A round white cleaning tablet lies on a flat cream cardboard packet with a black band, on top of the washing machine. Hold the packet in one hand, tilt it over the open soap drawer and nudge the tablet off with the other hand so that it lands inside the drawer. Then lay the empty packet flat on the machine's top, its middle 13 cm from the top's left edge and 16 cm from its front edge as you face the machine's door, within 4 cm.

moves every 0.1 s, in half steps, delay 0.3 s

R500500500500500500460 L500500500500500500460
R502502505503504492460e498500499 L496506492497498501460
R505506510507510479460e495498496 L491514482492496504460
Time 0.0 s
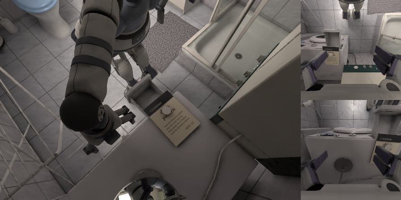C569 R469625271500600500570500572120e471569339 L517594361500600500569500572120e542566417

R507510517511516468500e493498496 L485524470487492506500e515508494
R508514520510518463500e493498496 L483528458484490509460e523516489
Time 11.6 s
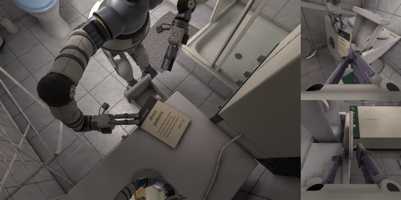C569 R479667292600500507500400500032e433601297 L514644343472562426522579557000e579599431

R502482543497500520500e542450525
R525480557499498515500
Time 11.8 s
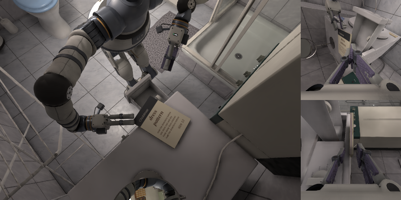C569 R475667291600503507503400500032e432600297 L514644343472562426522579557000e579599431

R536478563499498515500
R540478562500498513500
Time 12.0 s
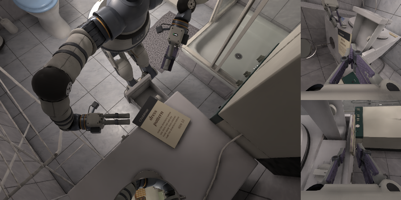C569 R471666292599513507512401501032e434595299 L514644343472562426522579557000e579599431

R544480557500498513500
R555486529499498508500e552468533
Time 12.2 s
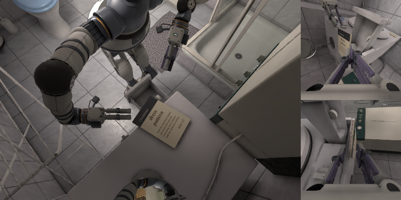C569 R473665298598518506518402501032e439591302 L514644343472562427522579558000e579600431

R566494497501498504500
R569500471
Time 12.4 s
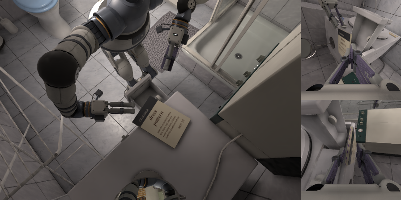C569 R476662303597522506522403501032e443586305 L514644343472562427522579557000e579599431

R569500460
R568498456
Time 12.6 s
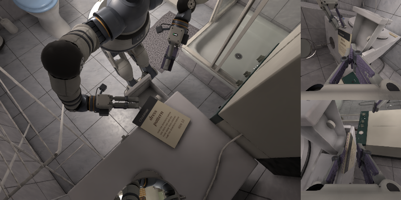C569 R481661307596526506525403502032e448582309 L514644343472562427522579557000e579599431

R567498457e535502510
R570500456e537506508
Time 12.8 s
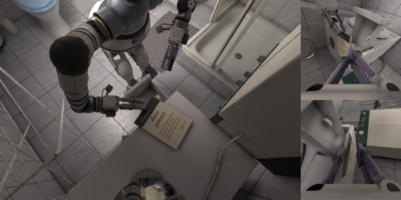C569 R488661305596526507526403501032e452582310 L514644343472562427522579558000e579599431

R567502457e534508505 L500500500
R551500467
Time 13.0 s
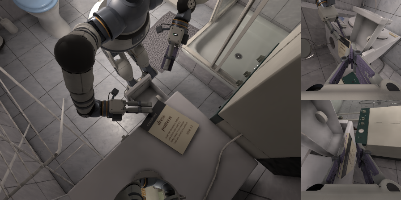C569 R494661301596526507526403501032e454581311 L514644343472562426522579558000e579599431

R533498477
R517500489
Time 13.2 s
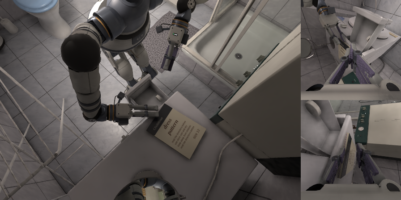C569 R501661297596526508526403501032e458582312 L514644343472562426522579558000e579599431

R506500496
hold
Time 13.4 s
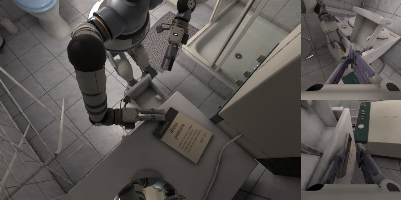C569 R506661294596526508526403501032e460583312 L514644343472562426522579557000e579599431

hold
R480494495
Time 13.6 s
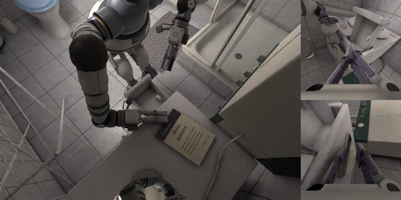C569 R508661292596526507526403501032e461583312 L514644343472562426522579558000e579599431

R456486492500500500521
R424472482
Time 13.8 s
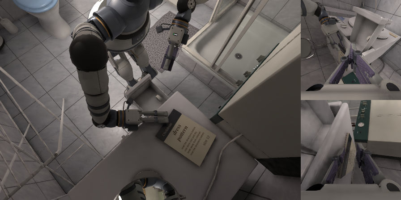C569 R508661292596526507526403501032e461583312 L514644343472562426522579557000e579599431

R403464480e452482498
R396466477e448486497
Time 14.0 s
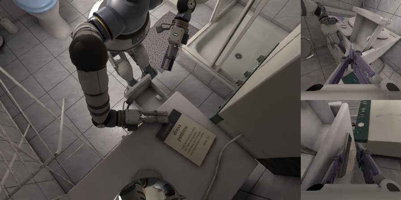C569 R508660292596526507526403501032e460583312 L514644343472562426522579557000e579599431

R401472479e451494494
R437482487
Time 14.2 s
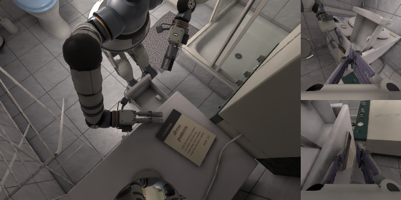C569 R499657290596526507526404501037e454580312 L514644343472561426522579557000e579599431

R472492495
hold
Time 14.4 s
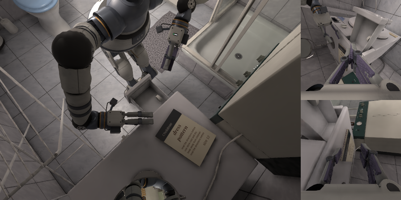C569 R491655288596526507526404501053e452580312 L514644343472561426522579557000e579599431

hold
hold
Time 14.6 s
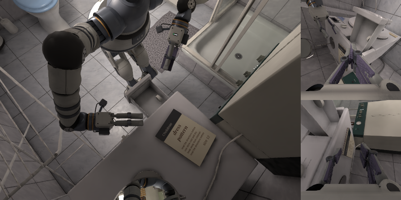C569 R483652287596526507526404501053e448579311 L514644343472562426522579557000e579600431

hold
hold
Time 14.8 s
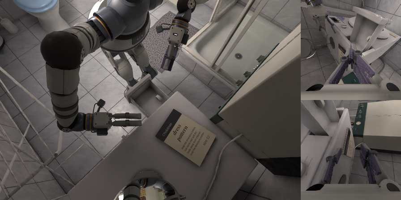C569 R483652287596526507526404501053e447579311 L514644343472562426522579557000e579599431

hold
hold
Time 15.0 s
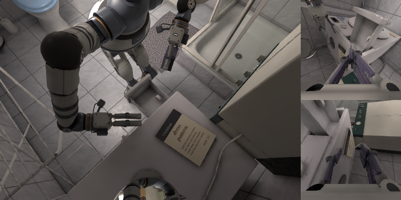C569 R483652287596526507526403501053e447579311 L514644343472562426522579557000e579599431

hold
hold
